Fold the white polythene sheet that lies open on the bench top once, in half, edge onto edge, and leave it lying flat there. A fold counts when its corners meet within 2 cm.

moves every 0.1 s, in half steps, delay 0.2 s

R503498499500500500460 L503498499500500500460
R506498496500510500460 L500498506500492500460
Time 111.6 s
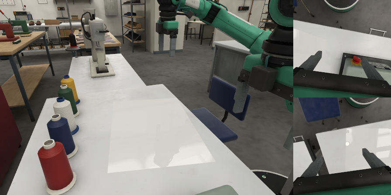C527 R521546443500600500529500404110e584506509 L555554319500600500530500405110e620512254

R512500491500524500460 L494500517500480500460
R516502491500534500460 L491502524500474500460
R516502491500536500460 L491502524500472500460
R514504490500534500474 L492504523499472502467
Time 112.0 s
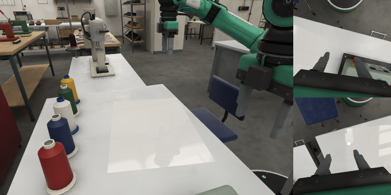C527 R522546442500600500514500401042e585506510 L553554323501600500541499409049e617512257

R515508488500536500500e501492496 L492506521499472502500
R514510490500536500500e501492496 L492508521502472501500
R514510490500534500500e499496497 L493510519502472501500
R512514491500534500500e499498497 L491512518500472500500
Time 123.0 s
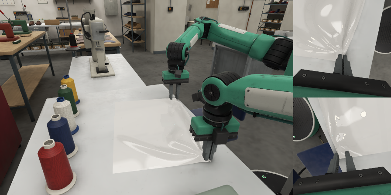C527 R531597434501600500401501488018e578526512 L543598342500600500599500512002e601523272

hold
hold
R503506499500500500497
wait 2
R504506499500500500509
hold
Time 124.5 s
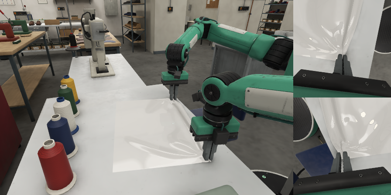C527 R530598434500600500401500487006e578526512 L543598342500600500599500512002e601524272

R503506499501500498500
hold
hold
hold
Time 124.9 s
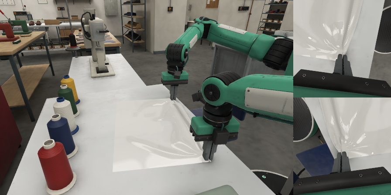C527 R530598434500600500401500488002e578526512 L543598342500600500599500512002e601524272

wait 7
R502470501502500488500e492482487 L501468498500500494500
R500432500504500476500 L499430497500500487500
R499412497503500474500 L499412497503500486500
R499412496503500474500 L499414497503500486500e496468522
R495412496504500472500 L494414500501500485500
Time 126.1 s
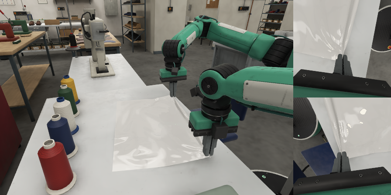C527 R530589434511599502401512488002e576521509 L542589342506600500599494512002e601519274

R486416497504500472500 L484416498501500485500
R468430495504500472500 L466430494501500485500
R450444490503500474500e456478427 L448444492502500488500
R436464489503500475500e452488416 L431466490502500490500
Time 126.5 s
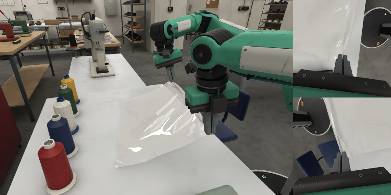C527 R527571434532595504406532489002e571516499 L539571342517599502598483512002e599514281

R428480489503500480500e448500409 L425484490501500492500
R425500490e454510415 L425500490498500499500
R429512489501498504500 L425512490498500512500
R435522491499498519500 L429520489496500522500
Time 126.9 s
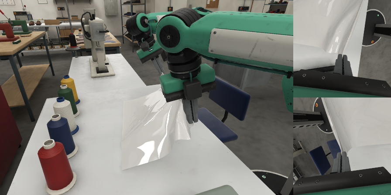C527 R512564432548588505413548490002e561514482 L523564340525597504596475512002e592517297

R437528492498500529500 L434526489495500530500
R437534492497500533500 L436536489495500537500
R438540490497500533500 L433542491495500538500
R441546491497500531500 L438546490495500537500
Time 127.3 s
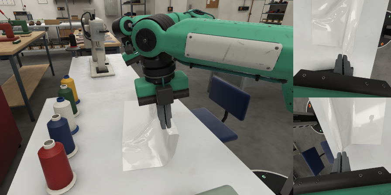C527 R497569430535594504407535488002e558517476 L508569338508600501599491512002e590520302

R445552493497500531500 L446552491495500537500
R450558492495500530500e494520500 L450558490496500535500
R456554492496500528500 L454556492497500531500
R474534497498500518500 L472534496499500521500
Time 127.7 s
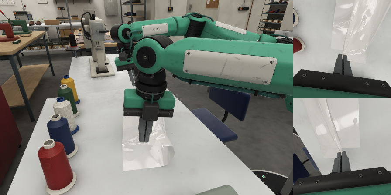C527 R484580428514599502402514488002e556520476 L494580336482598497598518512002e589524298

R492512499 L492512497
hold
hold
hold
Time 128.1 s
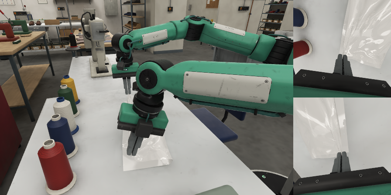C527 R479586428504600500401504487002e556522477 L489587336471596496595529512002e589526297

hold
hold
hold
hold
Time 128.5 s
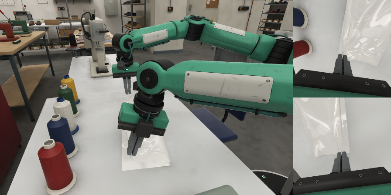C527 R479586428504600500401504487002e556522477 L489586336471596496595529512002e589526297

hold
hold
hold
hold
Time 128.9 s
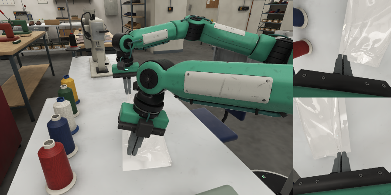C527 R479586428504600500401504487002e556522477 L489586336471596496595529512002e589526297

hold
hold
hold
hold
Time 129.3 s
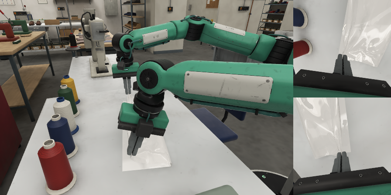C527 R479586428504600500401504487002e556522477 L489586336471596496595529512002e589526297

hold
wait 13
R501500498501502503500 L501500498499500502500
R488508498500502506500 L486510497499502508500
R473518499500502513500 L469520497499502515500
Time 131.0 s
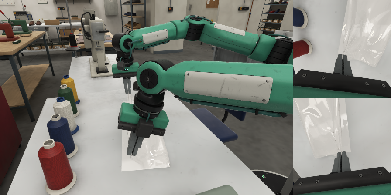C527 R479586428503600500401503488002e556522477 L489587335471596496595530512002e589526297

R465526498498502516500 L461524496498502518500
R465526498498502516500 L462524495498502518500
R469524497498502510500 L468526495498502512500
R478522496 L478524496
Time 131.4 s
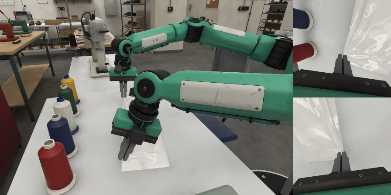C527 R471592428493600499401493489002e555525476 L481592335460591495591540510002e588531299

R489516496 L488516498
hold
hold
hold
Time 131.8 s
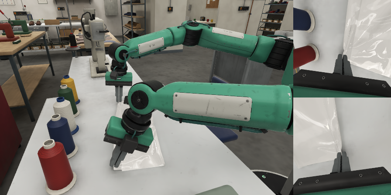C527 R468596427492600499401492490002e554527473 L477596335458591495590542509002e587534302

hold
hold
hold
hold
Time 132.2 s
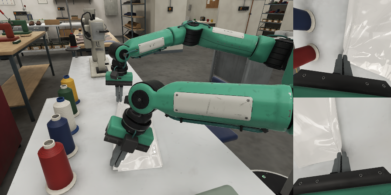C527 R468595427492600499401492490002e554527473 L477596335458591495590542509002e587534302

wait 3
R492498497 L488498498
R486498497 L476498496502498501500
R491498497 L482500498
L496496499499500502500
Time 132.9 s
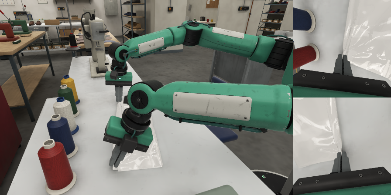C527 R467595427492600499401492490002e553528471 L475595334458591495590542509002e586537307

R503494499
hold
hold
L503500499
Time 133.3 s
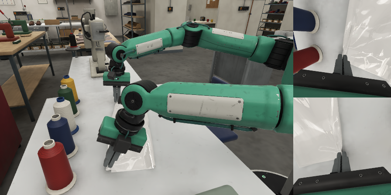C527 R466595427492600499401492490002e553528470 L473595334458590495590543510002e585537308

hold
hold
hold
hold
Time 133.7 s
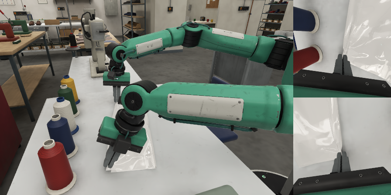C527 R465595427492600499401492490002e553528470 L473596334458591495590542510002e585537308

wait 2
R503494499500498500528 L504494499500500500524
L504490499
R503494499
R503494499 L507494498
R504484499 L511486500
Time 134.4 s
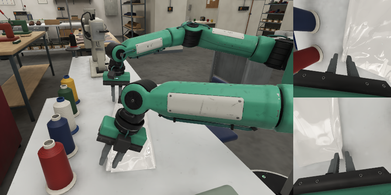C527 R465595427492600499401492489030e553528470 L473595334458591495590542509026e585537308

R507470498500502500500 L513472498
R507446498 L515448499
R506426500501500498500 L515428499
R504412499501500496500 L511412500
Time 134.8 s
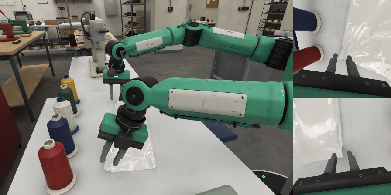C527 R466591427492600499401492490030e553525471 L474591334458591495590542509026e586532306

R503408499501500496500 L506410500
R503410499502500494500e499468455 L501412498
R503422499500500494500 L499422497
R503452497 L501452498
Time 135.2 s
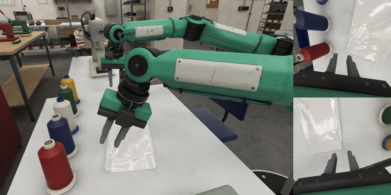C527 R466572427494600499401494490030e554518466 L475572334458591495590542509026e588524308

hold
R503498499
R503498499
hold
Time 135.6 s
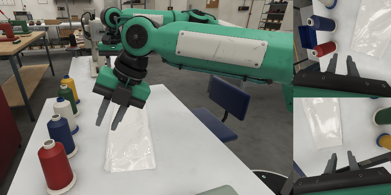C527 R466564427497600499401497490030e554516463 L475564334458591495590542510026e588522311

hold
L507496498
R506498500 L508498496
hold
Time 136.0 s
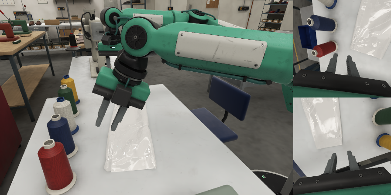C527 R466564427497600499401497490030e554516463 L475564334458591495590542510026e588522310

hold
hold
hold
hold
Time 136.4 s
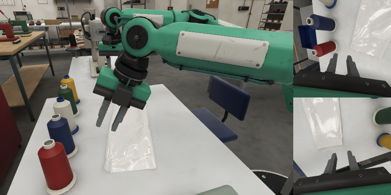C527 R466564427497600499401497490030e554516464 L475564334458591495590542510026e588522310

hold
hold
hold
hold
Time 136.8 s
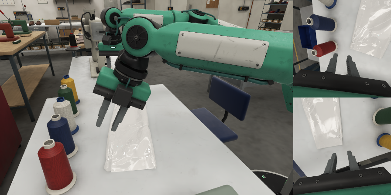C527 R466564427497600499401497490030e554516464 L475564334458591495590542510026e588522310

hold
hold
hold
hold
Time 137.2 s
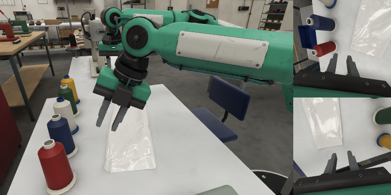C527 R466564427497600499401497490030e554516464 L475564334458591495590542510026e588522310

done
